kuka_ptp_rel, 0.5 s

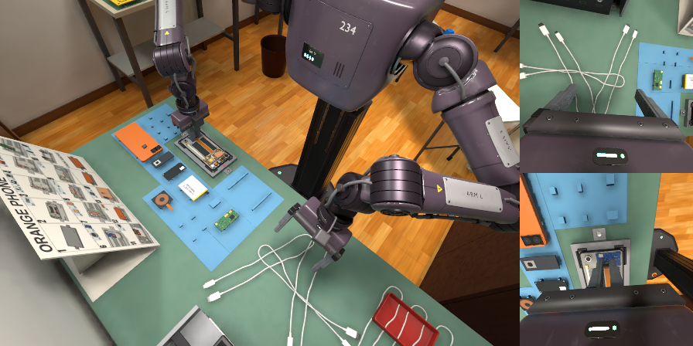R joints 90 68 -114 120 -69 -12 50, 364 -281 31, 1 0 -100, -100 -1 -1, 11. L joints 32 61 -31 126 -84 -29 134, 451 223 125, 39 -15 -91, -3 -99 15, 110. Torso joints 746. Base. Camera 676 269 719, -43 -35 -83, -69 72 6

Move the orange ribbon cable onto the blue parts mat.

R: PTP_REL {A1 1.39, A2 0.80, A3 1.13, A4 1.30, A5 -2.16, A6 1.18, A7 0.83}
R: GRIP(0.0)
